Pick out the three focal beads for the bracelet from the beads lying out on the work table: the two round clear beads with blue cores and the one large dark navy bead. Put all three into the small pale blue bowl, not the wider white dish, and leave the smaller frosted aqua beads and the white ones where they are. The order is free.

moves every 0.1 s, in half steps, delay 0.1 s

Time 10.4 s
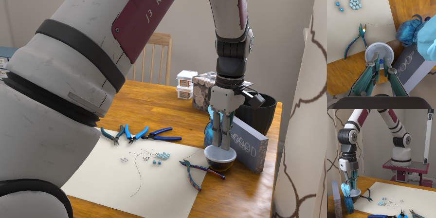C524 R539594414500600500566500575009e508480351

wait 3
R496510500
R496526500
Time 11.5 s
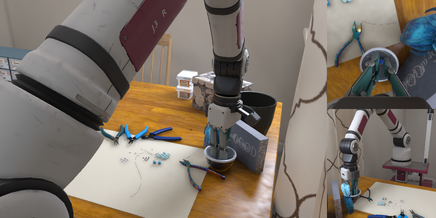C524 R538606415500600500566500575015e510485355

hold
hold
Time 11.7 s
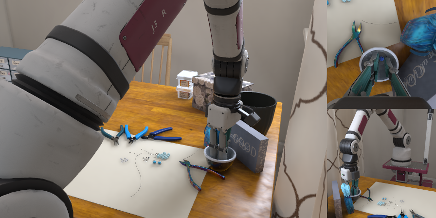C524 R538606415500600500566500575014e510485355

hold
hold
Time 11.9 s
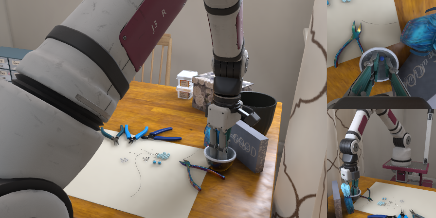C524 R538606414500600500566500575014e510485355

hold
R500496498
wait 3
R500482498
R498466498
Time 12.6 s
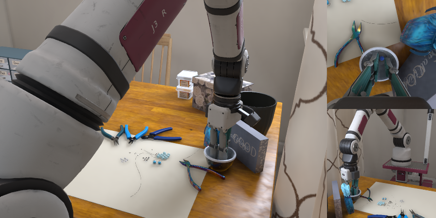C524 R538606414500600500566500575014e510485355

R492452498502494500500
R482448498500488500503
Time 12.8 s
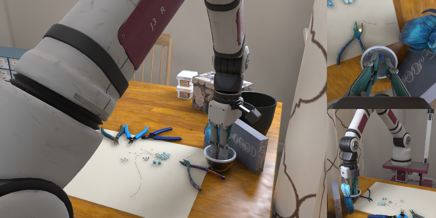C524 R538602414500600500566500575014e509483354

R456454498500480500500
R426466497500474500500
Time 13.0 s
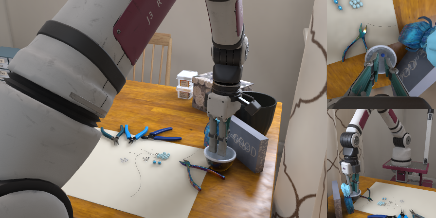C524 R535596414500600500561499579017e506478350

R410482495500472500500
R404494497500472500500
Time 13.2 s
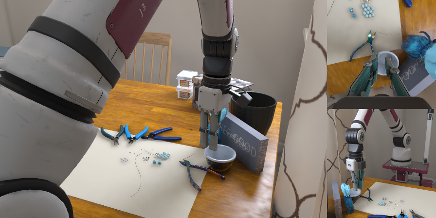C524 R529593414500600501554499584017e504476350

R404508497500472500500
R410518497498472500500
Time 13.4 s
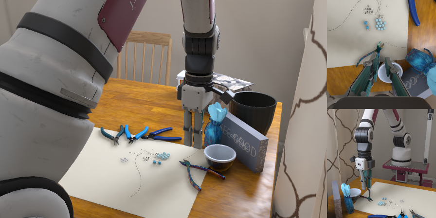C524 R518593414501600501545499589017e499474349

R420526497500472502500
R434530497500474502500
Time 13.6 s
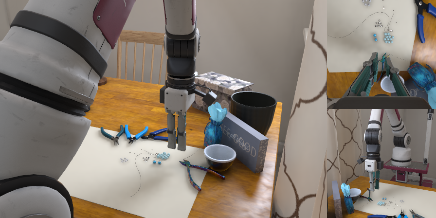C524 R508595414501600500535500594017e496473351

R454526497500478500500
R474520498500484500500
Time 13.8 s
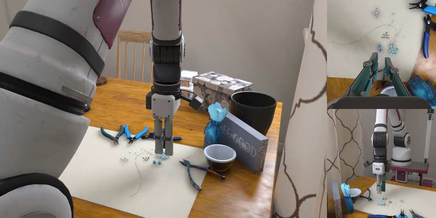C524 R500600414500600500523500597017e494474354

R488510498
hold
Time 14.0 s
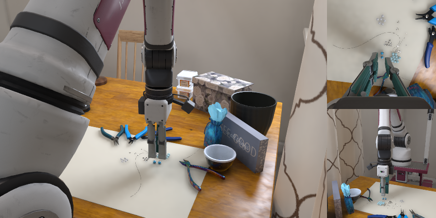C524 R497602414500600500518500598017e494475355

hold
hold
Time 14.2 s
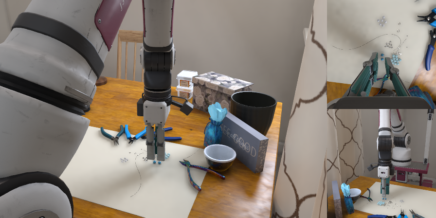C524 R497602414500600500518500598017e494475355

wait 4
R502506498500498500500
R502516500
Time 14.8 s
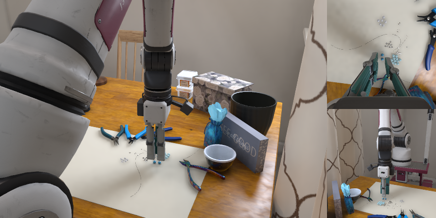C524 R497602414500600500518500598017e494475355

R500520500500498500500
R498518500
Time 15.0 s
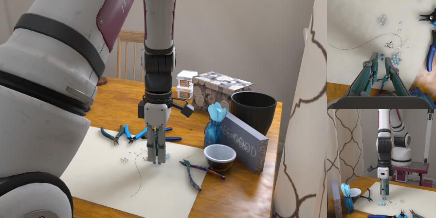C524 R498604414500600500517500598017e495476356

R500514498
R500508498
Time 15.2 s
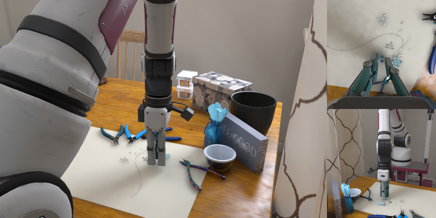C524 R497607414500600500517500599017e495478357

hold
R498500500
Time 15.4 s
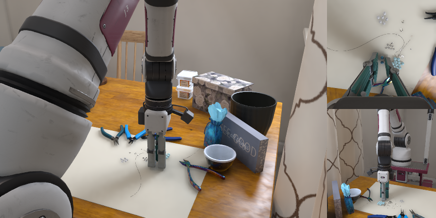C524 R498608414500600500517500599017e495478358

R500498500500500500490
R500496498
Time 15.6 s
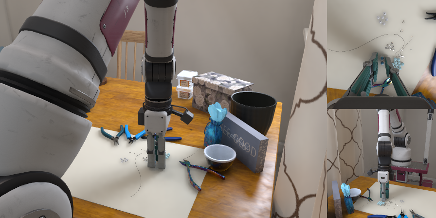C524 R497609414500600500517500599017e495479358

hold
hold
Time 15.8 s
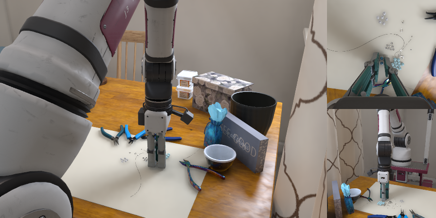C524 R498609414500600500517500599011e495479358

hold
R500486498
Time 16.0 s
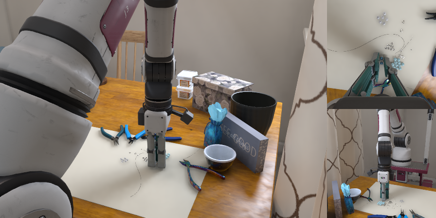C524 R497609414500600500517500599011e495478358

R500474498500500500504
R500458498
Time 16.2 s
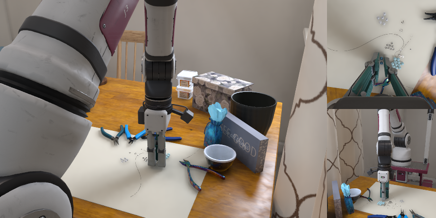C524 R498607414500600500517500599011e495478358

R500448498
R500452498
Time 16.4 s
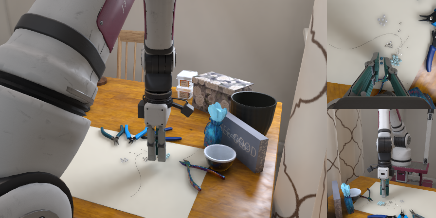C524 R498601414500600500517500599011e494474354

R500464500
R498480500
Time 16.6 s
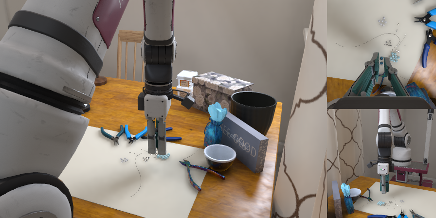C524 R498598414500600500517500599011e494473352

hold
R500496498
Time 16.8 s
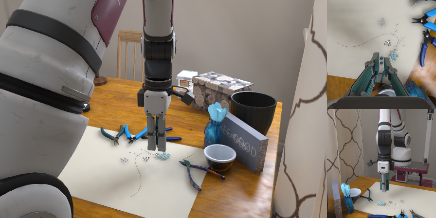C524 R497596414500600500517500599011e494473351

hold
hold
R522492498
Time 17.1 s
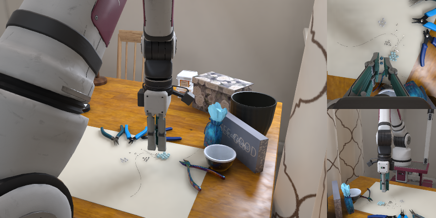C524 R497596414500600500517500599011e494473351

R548486499
R574482499
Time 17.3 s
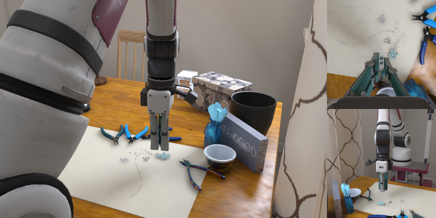C524 R503595414500600500517500599011e496473350

R588484501
R598490501
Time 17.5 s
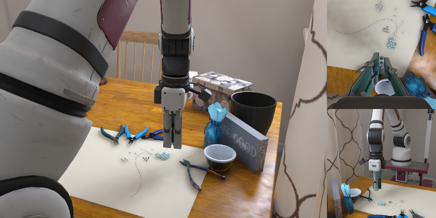C524 R510594414499600500517500599011e498473349

R602494501
R594498501
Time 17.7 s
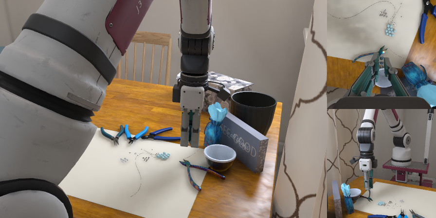C524 R521593415499600500517500599011e503475348

R578500499502500498500
R558502499
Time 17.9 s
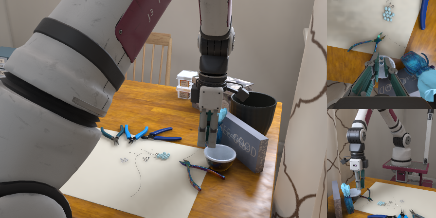C524 R530594415499600500517500599011e508478348

R540502500
R520500500
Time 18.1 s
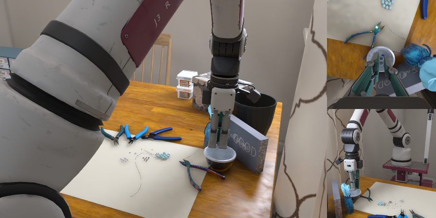C524 R537594415500600500517500599011e512481348

hold
hold
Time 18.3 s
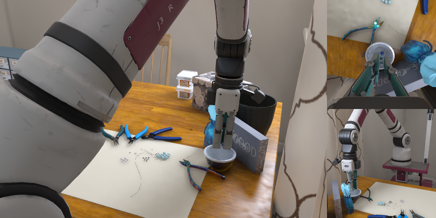C524 R538595415500600500517500599011e512481348

hold
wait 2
R496496500
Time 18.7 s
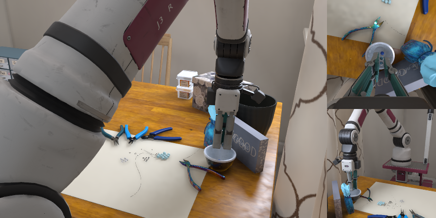C524 R538595415500600500517500599011e512481348

hold
R496496500
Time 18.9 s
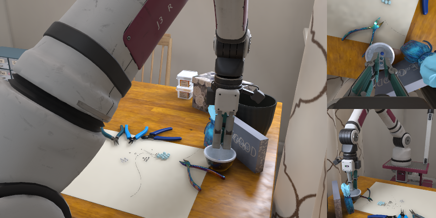C524 R538595415500600500517500599011e512481348

hold
hold
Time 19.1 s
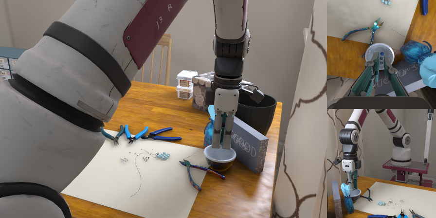C524 R537595415500600500517500599011e512481348

R500510498
R500526498
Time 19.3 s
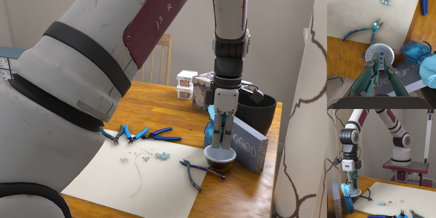C524 R537595415500600501517499599011e512481348

R500534498
R500534498
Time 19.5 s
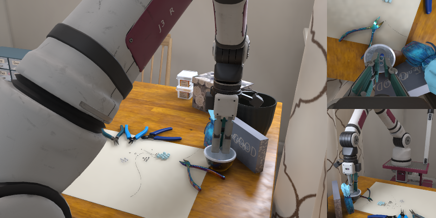C524 R537599415500600500517500599011e513482349

R500528498
R500516498500500500514
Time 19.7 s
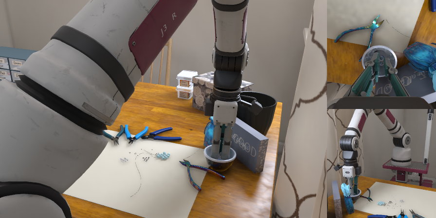C524 R537604415500600500517500599011e514485351

R500504498500500500505
hold
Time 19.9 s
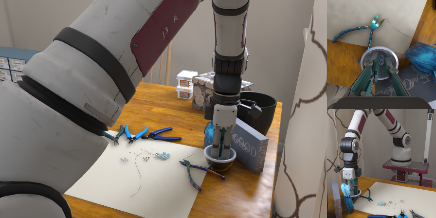C524 R538605415500600500517500599023e515485351

hold
hold
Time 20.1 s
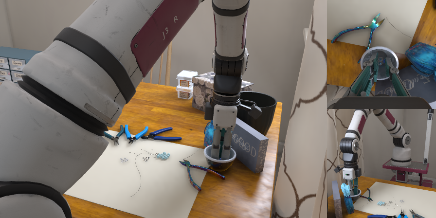C524 R538605415500600500517500599016e515485351

hold
hold
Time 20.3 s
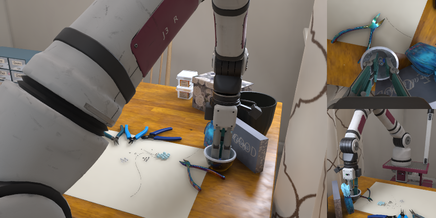C524 R538605415500600500517500599016e515485351

hold
hold
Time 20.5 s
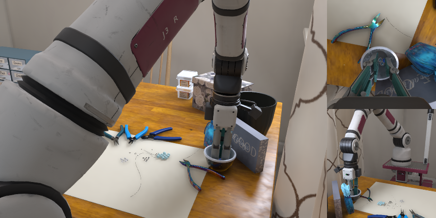C524 R538605415500600500517500599016e515485351

R500496498
hold
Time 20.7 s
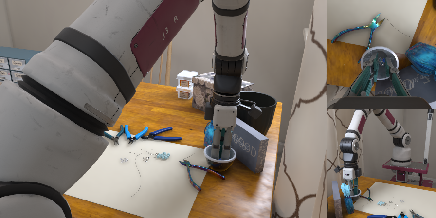C524 R538605415500600500517500599016e515485351

hold
hold
R500484500
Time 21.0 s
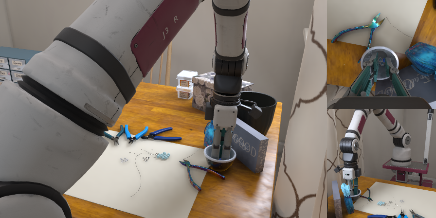C524 R538605415500600500517500599016e515485351

R500470498
R500454498
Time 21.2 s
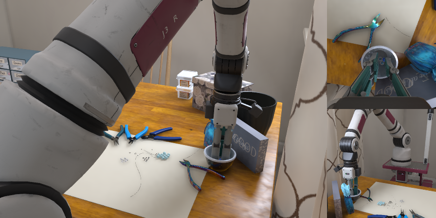C524 R538602415500600500517500599016e514484350

R498442498500500500540
R498430496500500500540
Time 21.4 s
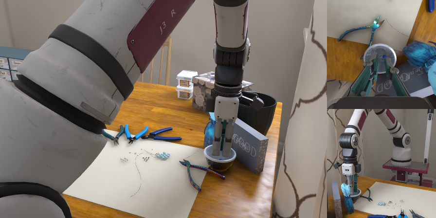C524 R538598415500600500517500599016e513483349

R498422492500500500540
R498422490500500500524
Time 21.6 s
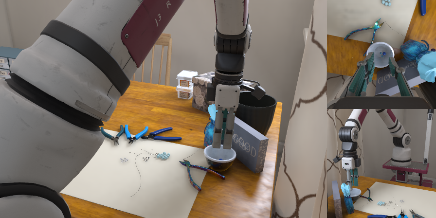C524 R538588414500600500517500599057e510477345

R498430488
R498444490
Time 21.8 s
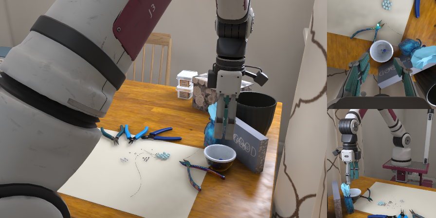C524 R538582413500600501517499599060e509476343

R500460492
R500478494
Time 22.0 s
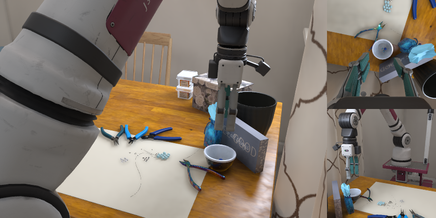C524 R537577412500600501517499599060e507473341

hold
hold
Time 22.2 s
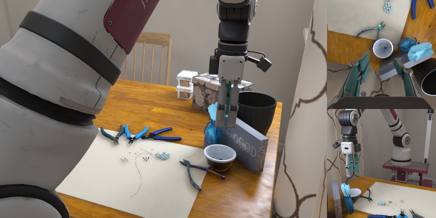C524 R538575412500600500517500599060e507472340

hold
hold
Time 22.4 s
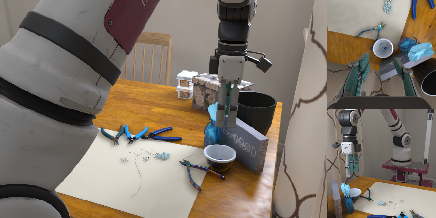C524 R538575412500600500517500599060e507472340

hold
hold
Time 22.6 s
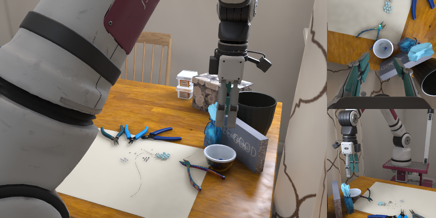C524 R538575412500600500517500599060e507472340

hold
hold
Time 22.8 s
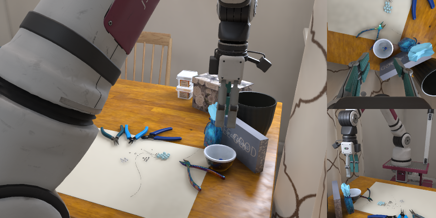C524 R538575412500600500517500599060e507472340

done
